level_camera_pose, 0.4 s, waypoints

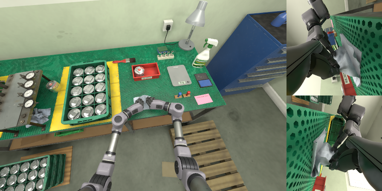R 41 710 326, -46 37 81, -89 -19 -42, 0, tips 14 39 126, 21 50 125, 5 48 126, -12 43 56, -28 40 51. L -30 710 312, 9 38 92, -99 12 4, 0, tips 14 -36 125, 21 -49 125, 5 -48 126, -12 -43 55, -28 -40 51. Base. Head 6 63. Camera 766, 0 89 45, 100 0 0
R510678332454537581411481458000t500500500i500500500m500500500r500500500l500500500 L492677328509538592401512504000t500500500i500500500m500500500r500500500l500500500 B500500500 E500500

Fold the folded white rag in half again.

R511683328454536581411482458000t507545475i498478489m500479487 L493683323508537593401511504000t506458476i498521489m500520486r500501501
